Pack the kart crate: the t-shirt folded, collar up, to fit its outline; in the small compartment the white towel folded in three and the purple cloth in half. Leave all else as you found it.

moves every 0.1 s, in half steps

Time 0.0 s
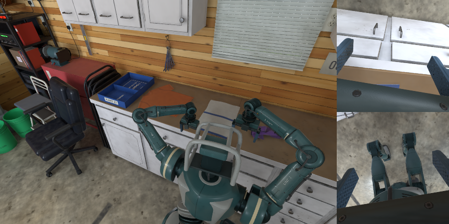C538 R597688428500600500583499445110e633647364 L526720468499600500417500555110e454663451

hold
R500496500 L500496500
R500484500e500484500 L500484500e500484500
R500468500e500466500 L500468500e500466500
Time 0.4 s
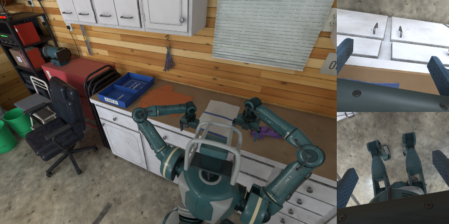C538 R597686428500600500583499445110e632646364 L526717468500600500417500555110e454662451

R500454500e500456500 L500454500e500456500
R500446500e498456500 L500446500e502454498
R500452500e498458500 L500450500e500456498
R500458500e500458500 L500458500e500458500
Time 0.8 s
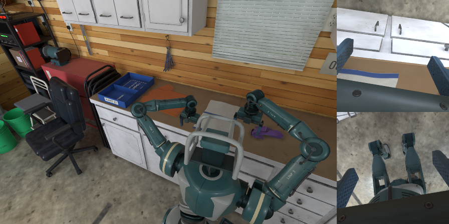C538 R597675428500600500583499445110e632636364 L526706468500600500417500555110e454652450

R500458500e500458500 L500460500e500458500
R500460500e500458500 L500460500e500458500
R500460500e500458500 L500460500e500458500
R500462500e502458500 L500462500e500460502
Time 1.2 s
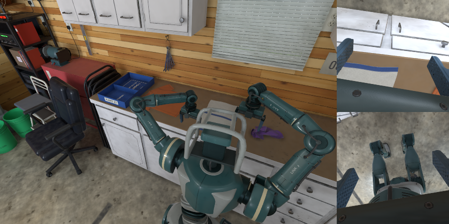C538 R598666428500600500583499445110e632627364 L526698468500600500417500555110e454643450

R500472500e504460500 L500472500e498462504
R500488500 L500488500
hold
hold
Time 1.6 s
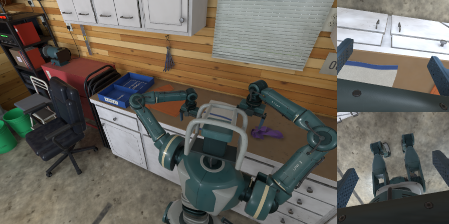C538 R598664428500600500583499445110e633622364 L526695468499600500416500555110e454638451

hold
hold
R528486483503512494500 L481472514506490499500
R559474468507524487500 L463448528512478497500
R572468458511528487500e516494436 L455436529516474496500
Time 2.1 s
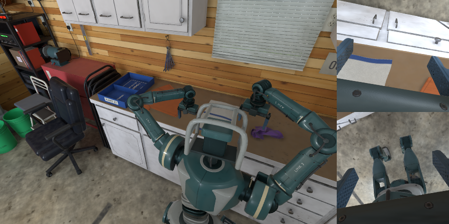C538 R604661425505600502578497438110e634622359 L522690471501600504412499548110e450639448

R570470461511528487500e512494438 L457438531516474498500
R570470461509528485500e510498443 L457438533516474498500
R572470460507528485500e509500449 L455440533514474497500
R570470461509528485500e507502451 L455440533514474497500
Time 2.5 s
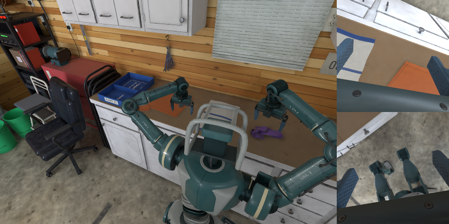C538 R619654416516598507563495422110e637621346 L513676477501599515405496530110e444641443

R570470461509528485500e505504453 L455438531516474498500
R572470460509528485500e506506457 L455438531516476498500
R572468460509528485500e506508459 L455440531516476498500e496478462
R570468461509530485500e504508461 L455440533516474498500e503462447
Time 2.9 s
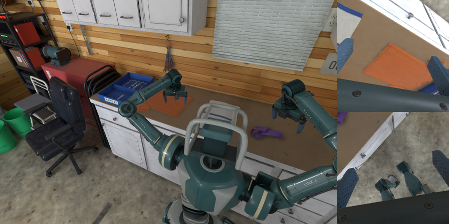C538 R635648407528596509545495411110e639623336 L503663484499597526401496511110e442639438

R570468459509530485500 L455436531516474498500e505466453
R570468459509528485500e515516474 L457436531516474496500e505478471
R570470459509528485500e520520478 L455440533514476497500e506484481
R570470461509528485500e506510475 L455440533514476499500
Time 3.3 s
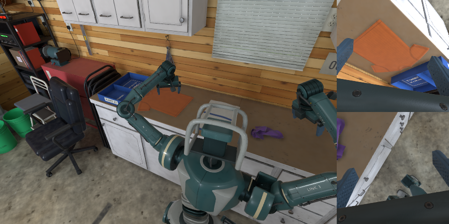C538 R650641398540591507523498403110e641626330 L493650491496593536400498492110e443633430

R566472461507526487500e493502473 L459442528514476499500
R540482474505516491500 L474464517510484499500
R513494493
hold
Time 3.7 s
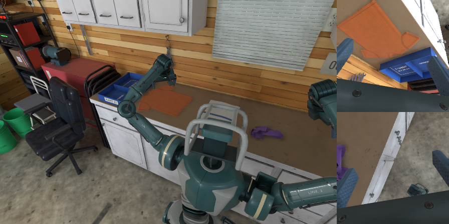C538 R659637393546588506511501401110e641627326 L487642495492591541402500480110e445631428

hold
hold
hold
hold
B500502500
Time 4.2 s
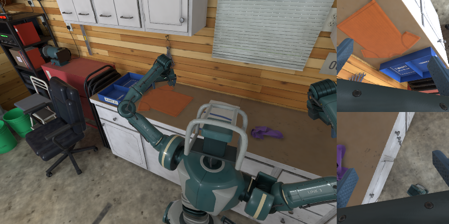C538 R659637393547588506511500401110e641626326 L487642495491591541402500480110e445631428

B500504500
B500507501
B500509501
B500511501
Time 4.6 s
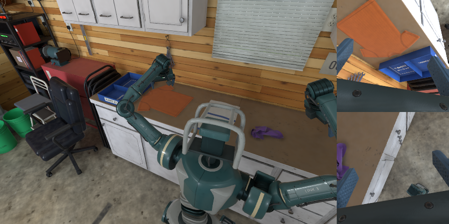C538 R657637395547588506512500401110e638626327 L484642496491591541402500480110e442631430

B500513501
B500515502
B501518502
B501520502
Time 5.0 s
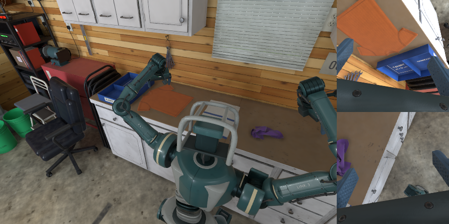C538 R651637399546588506512500401110e633626332 L478642500491591541402500479110e437631433

B500521502
B500523503
B500525503
B500527503
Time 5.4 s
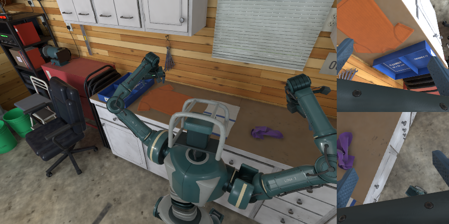C538 R643637405546588506513500401110e625626338 L469642505491591541402500479110e428631438

L498500502 B501528503
B501530503
B500531503
B500533503
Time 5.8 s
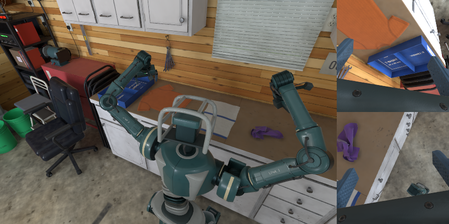C538 R632637414546588507514500401110e615626346 L457642512491591541402500478110e417631444

B501534503
B501535504
B500537504
B500538504
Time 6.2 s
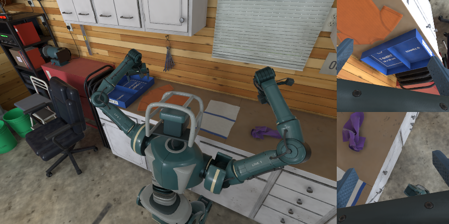C538 R619637423546588507515500401110e602626355 L443642520490591541403500477110e403631451

B500538504
B501538504
B501539504
B501540504
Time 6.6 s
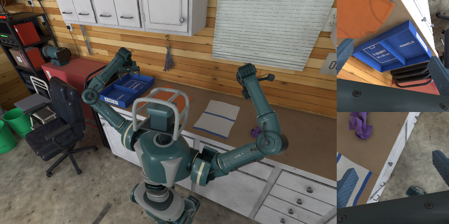C538 R604637434546588508516500401110e588626366 L427642528490591541403500476110e388631459

B500541504
B500541504
B500541504
B501541504
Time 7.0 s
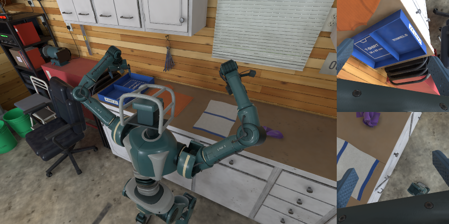C538 R588637444546588508517500401110e574626376 L410642536489591541403500474110e372631467

B501540504
B501540505
B500539505
B500539504
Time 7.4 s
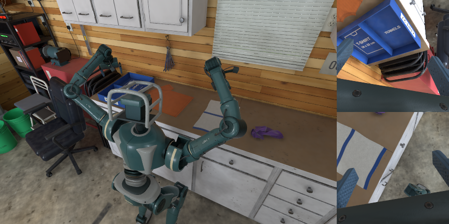C538 R573637455546588509519500402110e559626387 L393642544489591541404500473110e356631475

B500539504
B501538504
B501537504
B501536503
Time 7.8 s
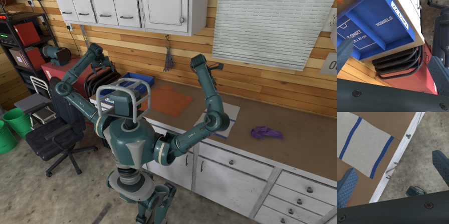C538 R558637465546588510520500402110e545626396 L377642552488591540404500472110e341631482

B500535503
B500533503
B500532504
B500531504
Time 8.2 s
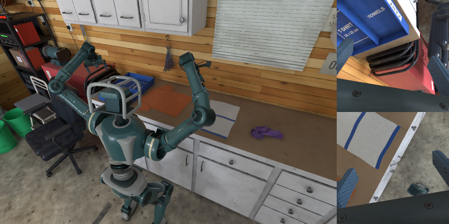C538 R544637473546588510521500402110e533626404 L363642558488591540404500471110e328631488

B501529503
B501527502
B500526503
B500524503
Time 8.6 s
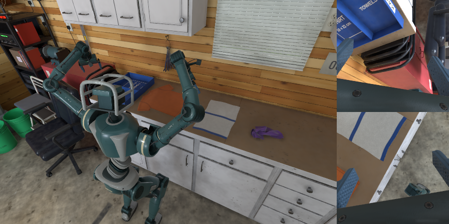C538 R534637480546588510522500402110e522626411 L352642564487591540405500470110e317631493

B500522502
B500521502
R502500500 B500519502
B501516502
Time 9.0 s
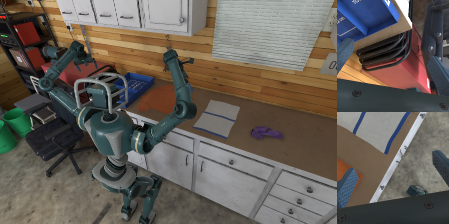C538 R525637485546588511522500403110e514626416 L343642568487591540405500469110e308631497

B501514501
B500512501
B500510501
B500508501
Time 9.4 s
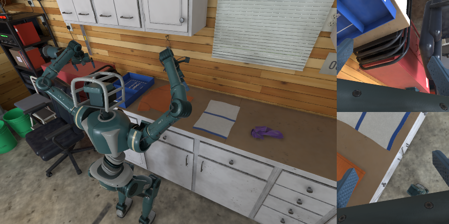C538 R520637488546588511523500403110e510626419 L338642570487591540405500469110e304631499

B500505501
B500503500
hold
hold
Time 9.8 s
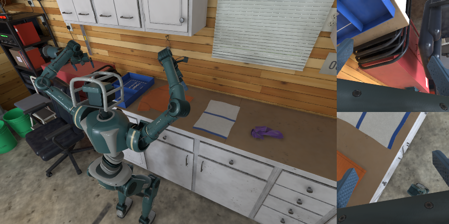C538 R519637489546588511523500403110e508626420 L336642571487591540405500469110e302631500

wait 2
L498502500
L492506499498504498500
L484510498498506496500
L476514498497510494500e478524496
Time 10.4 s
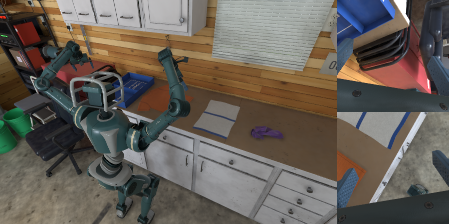C538 R519637489546588511523500403110e508626420 L335643571489591539404501471110e300633500

L472520497495514492500e473530495
L470526497493518491500e468538499
L468534499493522489500e464548502
L470542501495526486500e462558504
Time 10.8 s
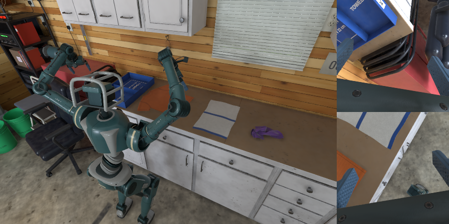C538 R519637489546588511523500403110e508626420 L328649570501593536401507484110e293641500

L476546500495532486500e463566510
L486552501494538484500e466572518
L497556506496544484500e472576523
L511558509500550484500e479580530
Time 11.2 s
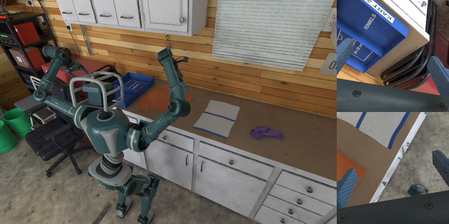C538 R519637489546588511523500403110e508626420 L325660571522593530403519512110e286657503

L527558511502556484500e486584538
L545554511506562483500
L564548512511570485500
L579538510517574486500e521568570
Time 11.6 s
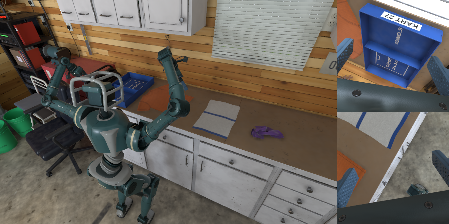C538 R519637489546588511523500403110e508626420 L335672573545587518422529556110e285674514

L595526506521578488500e536566579
Re502498498 L609518503523580488500e549552585
Re500500500 L617512502523578490500e559532584
Re498502502 L619514506520570496500e569518583
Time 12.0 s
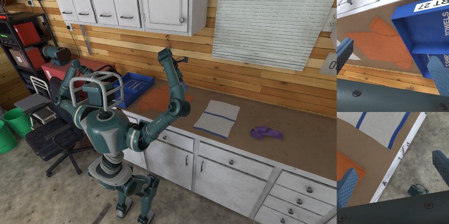C538 R519637489546588511523500403110e508626420 L358676574559581500471521593110e295686531

L614520513512558501500e572504577
L602524518507544505500e569490563
L596528516505536510500e566482556
Re498500500 L592528513505532514500e567474545
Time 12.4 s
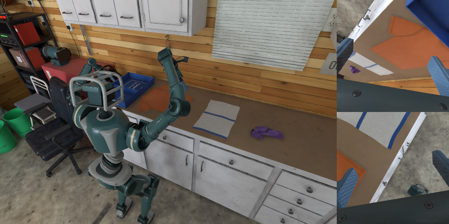C538 R519637489546588511523500403110e509626420 L382681577552584484507514599110e311684546

L585524509508530517500e564466538
L579520506510528519500e564460532
L571520505512524521500e563458526
L563518504514522521500e560458520
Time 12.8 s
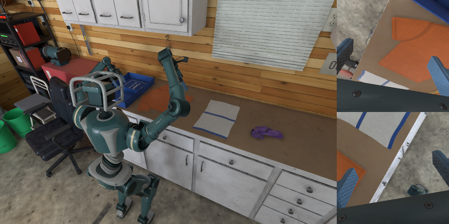C538 R519637489546588511523500403110e508626420 L399686578535592481526510596110e326676554

L555512504516520520500e558454514
L545510505516518520500e549454507
L537508504514516521500e547456503
L531504507514514519500e542458500
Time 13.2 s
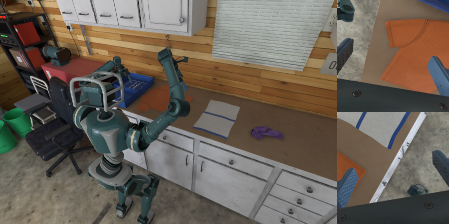C538 R519637489546588511523500403110e508626420 L409688579518598487539505592110e337666556

L523502508514512519500e536462496
L517500508514508517500e532466495
L513498507511506513500e526472495
L511498507509506511500e522480496
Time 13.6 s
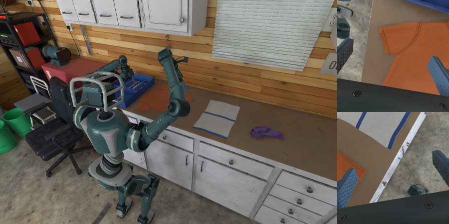C538 R519637489546588511523500403110e508626420 L413688581506600495544502590110e345659555

L507498505507504507500e516482496
L504500504505502506500
hold
hold
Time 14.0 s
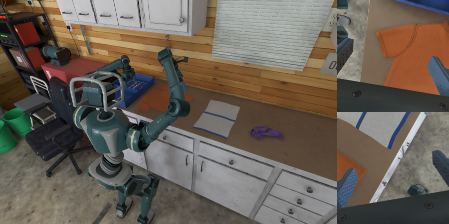C538 R519637489546588511523500403110e508626420 L414688582500600500547500588110e347656555

hold
R500500502
R497502508502500504500
R494506517507498507500
R490512525511498511500
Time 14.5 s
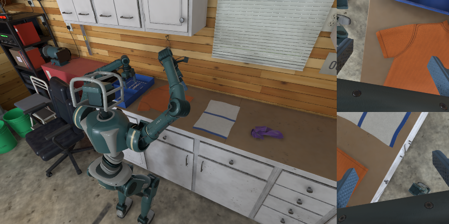C538 R518638491543589513523503403110e509626421 L414688582500600500547500588110e347656555

R486514536516498514500
R480516544520498520500
R475516551523496528500e526522515
R470516557528498533500e528526517
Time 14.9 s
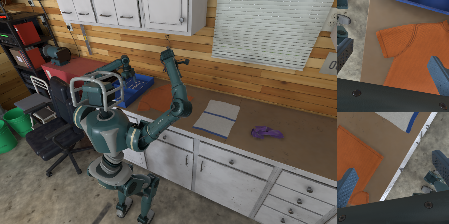C538 R514641500529592527523520405110e512629423 L414688582500600500547500588110e347656555

R466512564530500539500e528528517
R458506565531502547500e528530517
R454498565532506555500e530534517
R454488565535508563500e532538515
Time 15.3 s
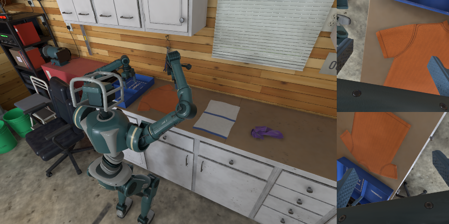C538 R505642514499588547509547412110e518636427 L414688582500600500547500588110e347656555

R456476565533510571500e533544513
R460460560532514579500e533548513
R471444553531518587500e533552511
R489430545528520594500e531556505
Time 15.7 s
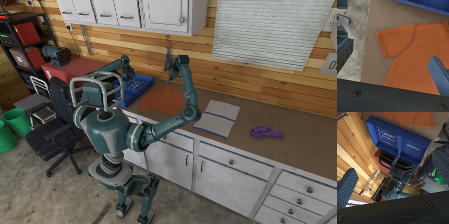C538 R497635527461562568468560427110e525645430 L414688582500600500547500588110e347656555

R512416537526520602500e530560501
R539404526523520610500e528560497
R572398515520522617500e525562491
R605400501520520621500e523564490 L500500500
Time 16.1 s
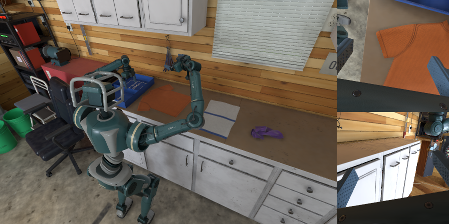C538 R504615533445509583420524445110e531658430 L414688582500600500547500588110e347656555

R610416499520516615500
R568452521519508587500
R494498561515504553500e504514522
R441542596507506527500e497494534
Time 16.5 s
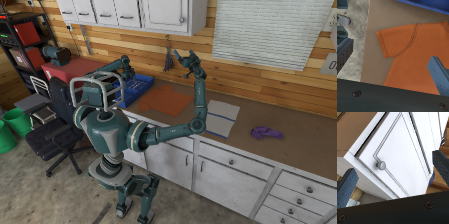C538 R517605539460466585416476451110e533666431 L414688582500600500547500588110e347656555

R427582610494512517500e496490539
R431618610479518514500e495490545
R438652601467524509500e494494543
R446682586452526505500e490488543
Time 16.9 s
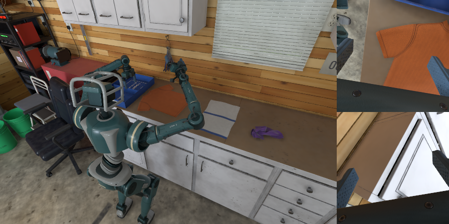C538 R502629562474474593414462465110e532664440 L414688582500600500547500588110e347656555

R471680569443528514500e488484541
R507640554443532534500e486482542
R537596546448538558500
R544572538453542571500
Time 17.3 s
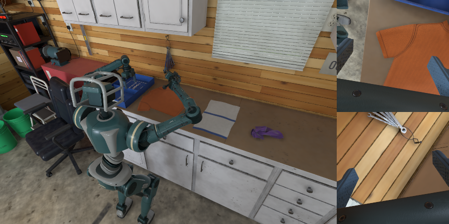C538 R502659574498511599424435506110e529660450 L414688582500600500547500588110e347656555

R535568525455544571500
R521574510453544567500
R506574497452544565500e472474543
R492572485452544559500
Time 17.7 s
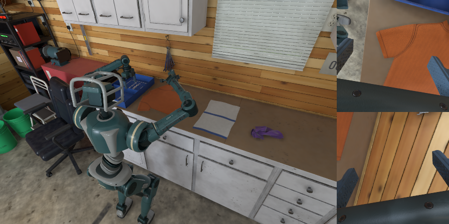C538 R507675577515548587474417550110e524656459 L414688582500600500547500588110e347656555

R495562470451542551500
R512548461454540539500
R532532455458536524500e490500519
R541520450461528516500e495508515
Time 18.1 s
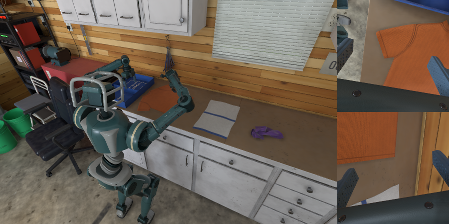C538 R510686570519578560516437576110e520654466 L414688582500600500547500588110e347656555

R539516446463524514500e499510510
R533512446465520514500e499510510
R525508447467516513500e499508510
R517506448469514515500e499508508
